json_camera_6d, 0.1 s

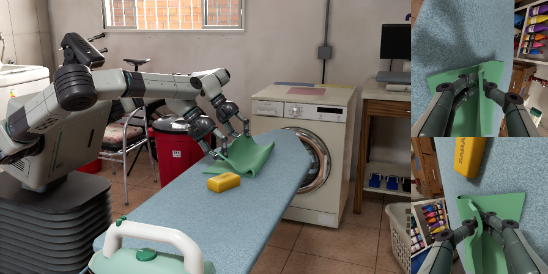R 57 59 1397, 61 79 -1, -70 54 47, 0, tips 0 -6 145, 12 1 146, -12 8 147. L 149 -6 1608, 61 80 -2, 70 -54 -47, 0, tips 0 7 146, 12 -9 148, -12 -8 147. Camera 1399, -2 -96 -29
{"right": {"position": [0.057, 0.059, 1.397], "rotation": [-0.375, 0.282, -0.883, -0.699, 0.540, 0.469], "gripper": 0.000, "thumb": [0.000, -0.006, 0.145], "index": [0.012, 0.001, 0.146], "middle": [-0.012, 0.008, 0.147]}, "left": {"position": [0.149, -0.006, 1.608], "rotation": [0.384, -0.271, 0.883, 0.697, -0.542, -0.470], "gripper": 0.000, "thumb": [0.000, 0.007, 0.146], "index": [0.012, -0.009, 0.148], "middle": [-0.012, -0.008, 0.147]}}

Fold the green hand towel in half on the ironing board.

{"right": {"position": [0.040, 0.069, 1.400], "rotation": [-0.351, 0.283, -0.893, -0.707, 0.545, 0.451], "gripper": 0.000, "thumb": [0.000, 0.026, 0.123], "index": [0.012, -0.022, 0.131], "middle": [-0.012, -0.020, 0.131]}, "left": {"position": [0.126, 0.003, 1.615], "rotation": [0.351, -0.273, 0.895, 0.708, -0.549, -0.445], "gripper": 0.000, "thumb": [0.000, -0.029, 0.121], "index": [0.012, 0.021, 0.131], "middle": [-0.012, 0.020, 0.131]}}
